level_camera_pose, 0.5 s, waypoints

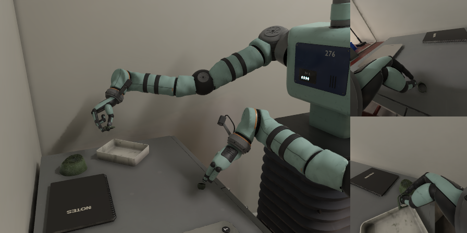R -232 349 851, 24 77 -59, -93 3 -35, 0, tips 14 31 104, 15 47 105, 5 38 52. L 85 419 660, -45 87 21, 43 1 90, 0, tips 13 -31 103, 14 -46 103, 5 -36 62. Camera 460, 0 34 94, 100 0 0
R442587463524577441407503465000t500500500i500500500m500500500 L521605415455587521543501590000t500500500i500500500m500500500

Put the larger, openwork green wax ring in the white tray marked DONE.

R440585461528571435407502462000t500501500m500500501 L521606415454586520542501591006t500506502i499493502m500500501
